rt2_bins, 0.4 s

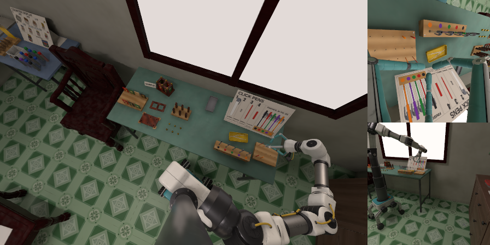R 581 -258 948, -4 49 -87, 21 86 47, 20, tips 0 -17 168, 14 8 168, -14 8 167. Base. Head 39 69. Camera 19 24 2039, 28 23 -93, 63 -78 -1

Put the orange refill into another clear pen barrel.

0 145 118 128 88 118 169 226 128 128 128 128 128 128 128 128 128 128 128 128 128 128
